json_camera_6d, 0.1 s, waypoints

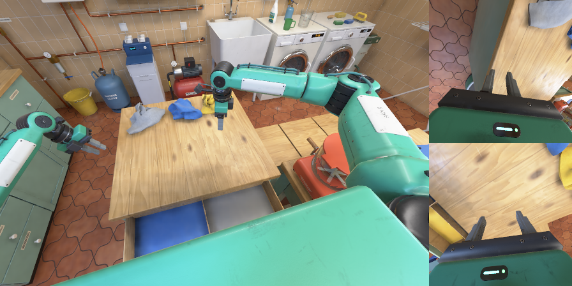R 27 -95 709, 0 62 78, 7 -78 62, 70. L -486 27 692, 38 42 83, 82 -57 -8, 26. Base. Camera 1475, 0 -62 -78
{"right": {"position": [0.027, -0.095, 0.709], "rotation": [-0.998, -0.053, 0.040, 0.066, -0.783, 0.619], "gripper": 0.070}, "left": {"position": [-0.486, 0.027, 0.692], "rotation": [-0.439, -0.704, 0.558, 0.816, -0.573, -0.081], "gripper": 0.026}, "base": [0.000, 0.000, 0.000]}

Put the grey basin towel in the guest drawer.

{"right": {"position": [0.027, -0.095, 0.709], "rotation": [-0.998, -0.046, 0.033, 0.056, -0.783, 0.619], "gripper": 0.070}, "left": {"position": [-0.489, 0.014, 0.709], "rotation": [-0.494, -0.689, 0.530, 0.771, -0.629, -0.098], "gripper": 0.026}, "base": [0.001, 0.000, 0.000]}
